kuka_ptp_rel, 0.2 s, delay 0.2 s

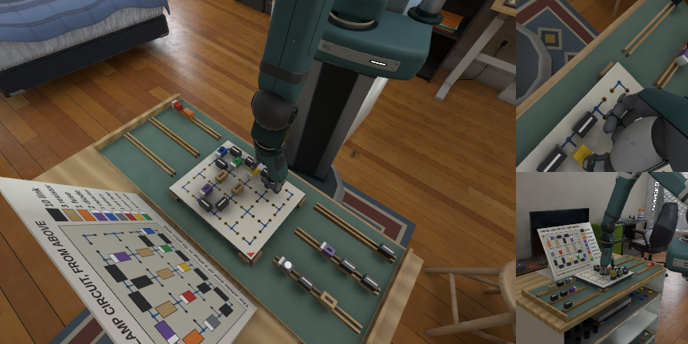R joints 5 43 117 20 -82, 452 -64 83, -13 -59 -80, 17 78 -60, 21, tips 15 37 125, 23 71 100, 5 74 105. Torso joints 716. Base. Camera 785 68 599, -53 -20 -83, -43 90 5

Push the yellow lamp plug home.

PTP_REL {A1 -0.08, A2 0.70, A3 -0.46, A4 -0.23, A5 0.08}
GRIP(20.8)
